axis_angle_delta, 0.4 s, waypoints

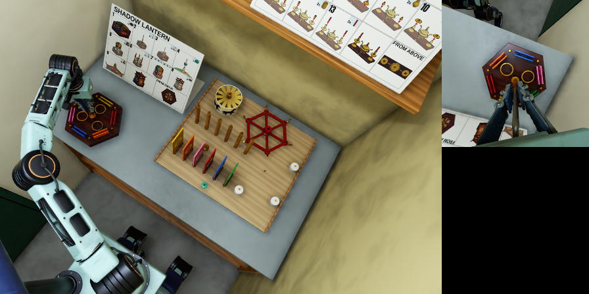R 439 504 125, -1 0 -100, -57 82 0, 14. Base. Camera 153 -121 1321, 34 8 -93, 52 -84 12

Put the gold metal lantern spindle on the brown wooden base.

position: 0.0 0.0 0.0; gripper: 2.9
base: 0.0 0.0 0.0
